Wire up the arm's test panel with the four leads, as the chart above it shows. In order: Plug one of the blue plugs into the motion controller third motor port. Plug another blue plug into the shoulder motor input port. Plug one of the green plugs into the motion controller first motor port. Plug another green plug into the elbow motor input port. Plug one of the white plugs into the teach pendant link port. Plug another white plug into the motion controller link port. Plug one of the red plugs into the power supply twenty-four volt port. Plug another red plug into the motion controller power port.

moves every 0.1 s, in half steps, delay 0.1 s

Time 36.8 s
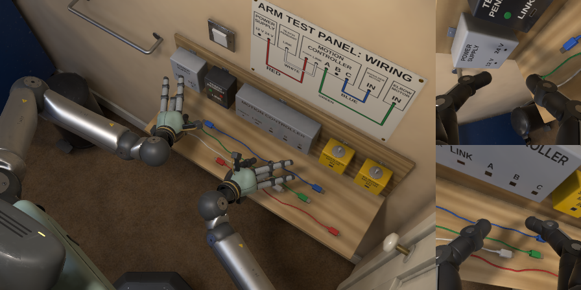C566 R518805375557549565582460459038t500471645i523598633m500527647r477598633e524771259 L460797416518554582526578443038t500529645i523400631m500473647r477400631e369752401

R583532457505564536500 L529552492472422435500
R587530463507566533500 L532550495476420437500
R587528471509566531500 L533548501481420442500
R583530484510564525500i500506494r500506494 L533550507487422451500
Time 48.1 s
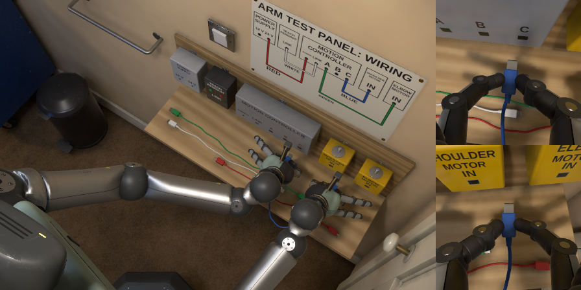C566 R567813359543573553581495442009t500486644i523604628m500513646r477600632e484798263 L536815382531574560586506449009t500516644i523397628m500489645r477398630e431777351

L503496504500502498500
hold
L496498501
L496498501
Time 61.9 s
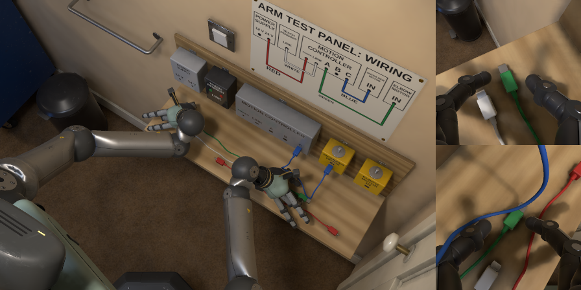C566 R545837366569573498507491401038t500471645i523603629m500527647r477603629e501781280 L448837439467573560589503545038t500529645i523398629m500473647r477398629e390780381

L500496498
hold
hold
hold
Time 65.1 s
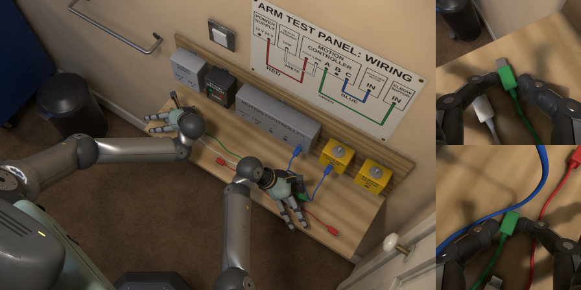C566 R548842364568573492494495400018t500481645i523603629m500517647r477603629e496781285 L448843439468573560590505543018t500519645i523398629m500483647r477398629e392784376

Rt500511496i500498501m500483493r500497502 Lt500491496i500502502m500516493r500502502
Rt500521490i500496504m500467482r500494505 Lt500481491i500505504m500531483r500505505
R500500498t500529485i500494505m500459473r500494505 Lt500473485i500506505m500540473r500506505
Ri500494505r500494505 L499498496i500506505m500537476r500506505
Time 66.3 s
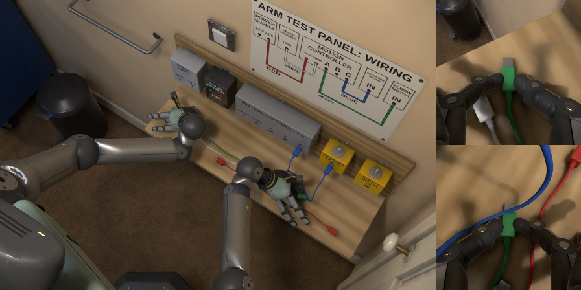C566 R548843364568573492494494400009t500485644i523588640m500513646r477587640e496781285 L448843439467573560590505543009t500515643i523412640m500488645r477410639e392784376

Ri500511492r500514490
Ri500514490r500515489
Ri500513490r500515488
Ri500508493r500509492
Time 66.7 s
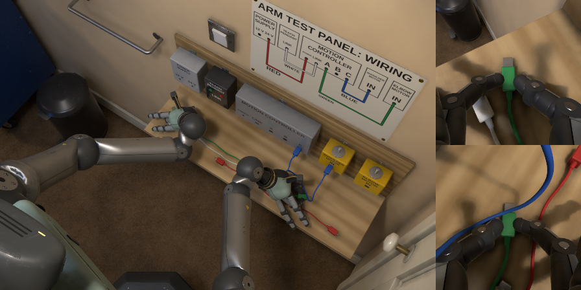C566 R548843364568573492494495400009t500485644i523597634m500513646r477599632e495781285 L448843439467573560590505543009t500515643i523413641m500488645r477410639e392784376

Rr500503497
hold
Rr500498502
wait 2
Li500494495r500492494
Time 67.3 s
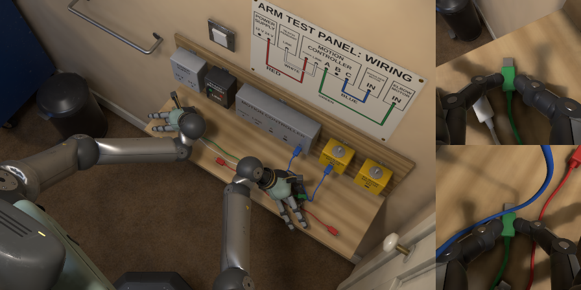C566 R548843364568573492494495400009t500485644i523603628m500513646r477603629e496781285 L448843439467573560590505543009t500515643i523413641m500488645r477410639e392784376

Li500491494r500485488
Li500490493
Li500488491r500489490
Li500491493r500497497
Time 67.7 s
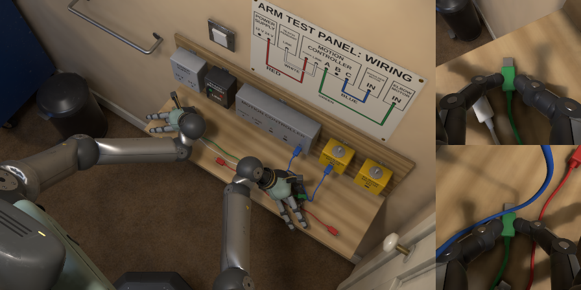C566 R548843364568573492494495400009t500485644i523603628m500513646r477602629e496781285 L448843439467573560590505543009t500515643i523404635m500488645r477398629e392784376

Lr500501501
Li500496496
hold
hold
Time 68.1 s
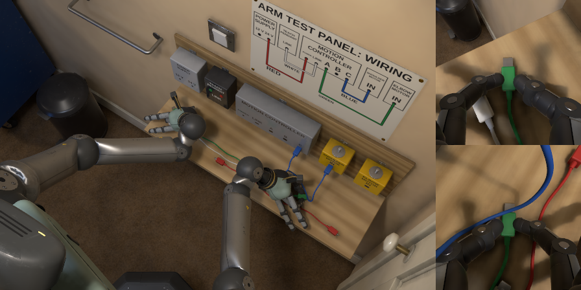C566 R548843364568573492494495400009t500485644i523603628m500513646r477602629e496781285 L448843439468573560590505543009t500515643i523397629m500488645r477397629e392784376

R499490496 L499488496
R499478492500498500500 L499478492500502498500
R498462486502494502500 L500462484
R496452474502492502500 L498452472500504498500
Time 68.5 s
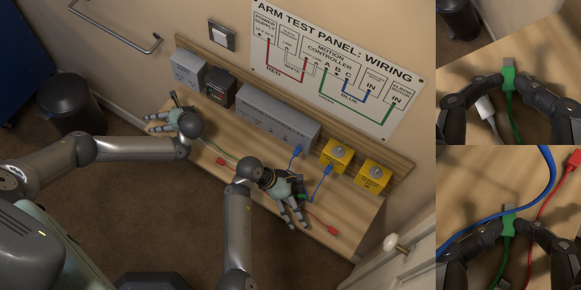C566 R547840364568573493495495400009t500485644i523603628m500513646r477602629e497781284 L448840438469574560591504542009t500515643i523396628m500488645r477397629e391783378

R493448454502486502500 L499446456500510498500
R491448437503480504500 L499448437498514498500
R486454419501476504500 L500454421498518498500
R485462411500472502500 L503460409498522500500
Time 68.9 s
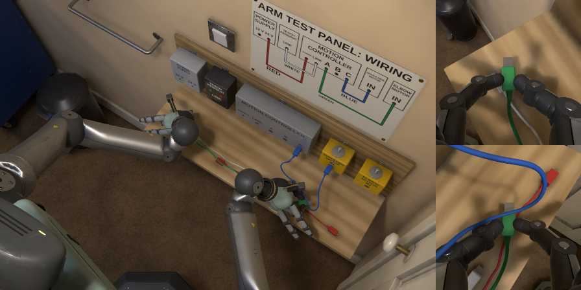C566 R546829353566575503508497400009t500486644i523603628m500513646r477602629e510781269 L449829428475574562594503534009t500515643i523396628m500488645r477397629e384773388

R491466414500470502500 L511464409498526500500
R500466429498468502500 L524464420498528500500
R513464450498466500500 L547464432498530500500
R526462470500468500500 L563462446498532500500
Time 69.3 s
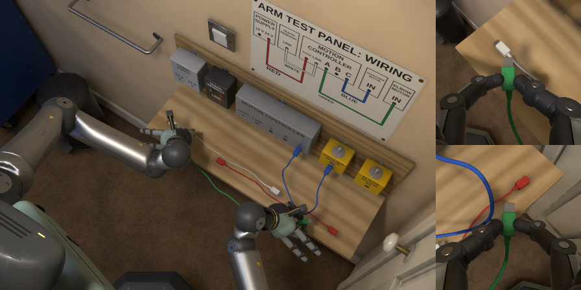C566 R544821337563576518532497405009t500486644i523603628m500513646r477602629e518781244 L453822409489575566599503514009t500515643i523396628m500488645r477397629e382765394

R536464485502470500500 L572464457498532500500
R539466490502470498500 L576466465500530500500
R527478492500482498500 L549478479500520500500
R511492494500494498500 L517490491
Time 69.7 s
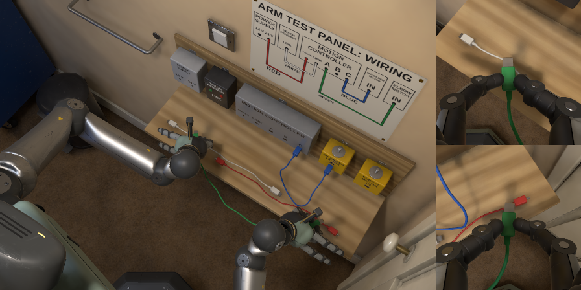C566 R552814334557576532552497415009t500486644i523603628m500513646r477602629e499795234 L469815401503575566600504491009t500515643i523396628m500488645r477397629e390765393

L500498498
R498498500
hold
hold
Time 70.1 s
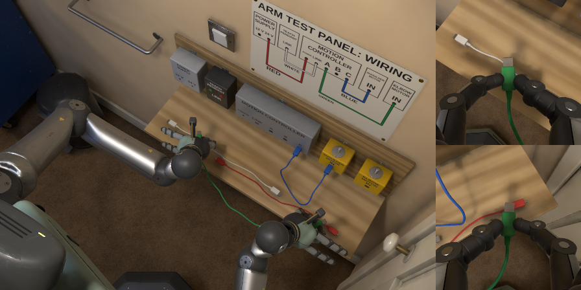C566 R553814333557575533553497415009t500486644i523603628m500513646r477602629e495797234 L470814400504575566599504490009t500515643i523396628m500488645r477397629e391765393

hold
R496500501 L498500500
hold
hold
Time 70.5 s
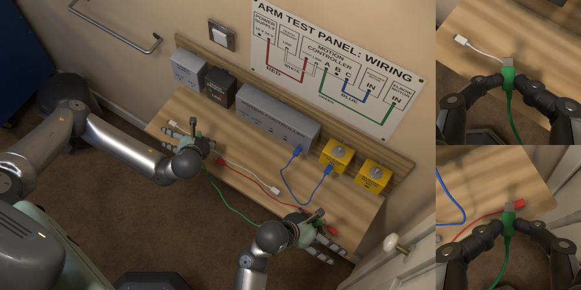C566 R553814334557575533553497415009t500486644i523603628m500513646r477602629e496797234 L470814401504575566599503490009t500515643i523396628m500488645r477397629e391765393

hold
R518482501500486500500 L534484485502514500500
R539470504502472500500 L571472471502528500500
R550476507502470498500 L587476471502532500500
R559486514499470496500 L590484477502532500500
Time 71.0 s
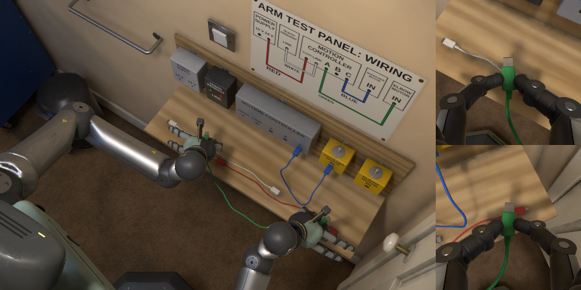C566 R557810335553575539561497421009t500486644i523603628m500513646r477602629e483802242 L478811398511575566598504480009t500515643i523396628m500488645r477397629e394767391

R565494527500470498500 L594492482502532500500
R566502539502470498500 L597500486502532500500
R565506543501472496500 L592506490504530497500
R561508542501476496500 L586508495504528497500
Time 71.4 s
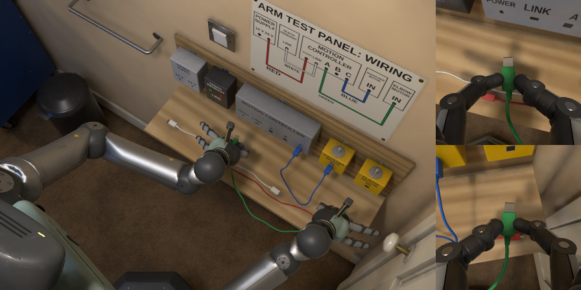C566 R571810340544575550578496437009t500486644i523603628m500513646r477602629e472799269 L499810394526574562590505457009t500515643i523396628m500488645r477397629e404777379

R550508537502482498500 L569510502504522497500
R539510531502488498500 L551512505504516497500
R523508521502494498500 L529510508
R510506513500498498500 L511508508
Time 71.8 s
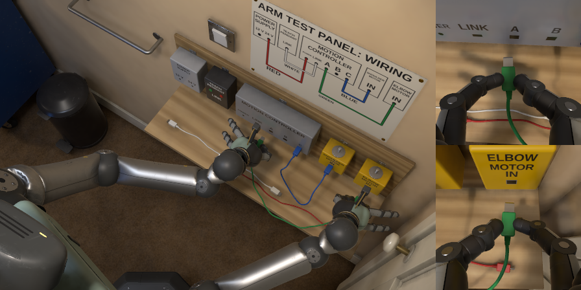C566 R582812349537573557586495450009t500486644i523603628m500513646r477602629e480791281 L516813394536573558582505443009t500515643i523396628m500488645r477397629e410785364

R503500506 L501504506500502500500
hold
hold
hold
